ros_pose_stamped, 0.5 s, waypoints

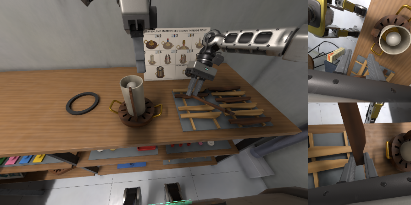R 430 -197 122, -49 33 -81, -1 92 39, 20. L 372 6 290, -31 -3 -95, 95 8 -31, 36. Base. Head -5 48. Camera 118 -7 427, 67 -6 -74, -9 -100 0
right_pose: {position: {x: 0.4298, y: -0.1972, z: 0.1221}, orientation: {x: 0.053, y: -0.949, z: -0.190, w: 0.247}}
right_gripper: {position: 0.0198}
left_pose: {position: {x: 0.3723, y: 0.0057, z: 0.2905}, orientation: {x: -0.667, y: -0.728, z: 0.117, w: 0.106}}
left_gripper: {position: 0.0363}
base: {forward: 0.0000, left: 0.0000, turn_left: 0.000}
head: {pan: -0.088, tilt: 0.836}

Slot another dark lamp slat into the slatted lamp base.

right_pose: {position: {x: 0.4258, y: -0.1968, z: 0.1241}, orientation: {x: -0.125, y: -0.923, z: -0.222, w: 0.288}}
right_gripper: {position: 0.0000}
left_pose: {position: {x: 0.3749, y: -0.0106, z: 0.2965}, orientation: {x: -0.521, y: -0.831, z: 0.166, w: 0.104}}
base: {forward: 0.0001, left: 0.0000, turn_left: 0.000}
